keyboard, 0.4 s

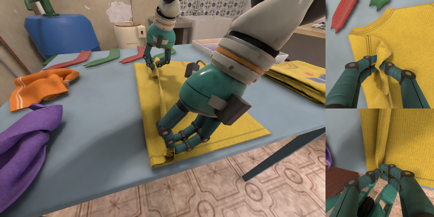R 20 197 117, -41 90 -11, 87 43 24, 0, tips 0 -5 143, 12 7 145, -12 7 145. L -30 188 454, -22 92 32, 96 26 -9, 0, tips 0 7 143, 12 -7 146, -12 -7 146. Base. Head 14 43. Camera 227, 0 68 73, 100 0 0

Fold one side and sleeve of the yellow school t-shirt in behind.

R> a6 r8 s3 l2 L> a16 r28 s3 k2 q6 l2
